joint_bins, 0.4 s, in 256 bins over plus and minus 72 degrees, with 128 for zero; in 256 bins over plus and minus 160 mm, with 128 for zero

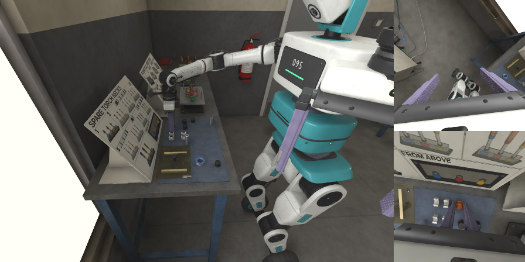R joints 73 34 -79 72 -104 87 41, 557 -234 18, 0 0 -100, -8 -100 0, 22. L joints 155 78 -119 116 -62 115 -89, 306 378 323, 0 0 -100, 76 -65 0, 128. Torso joints 374. Base. Camera 532 523 542, -11 -80 -59, -99 13 1

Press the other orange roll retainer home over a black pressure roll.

128 128 128 128 128 129 128 0 128 128 128 128 128 128 128 255 128 128 128 128
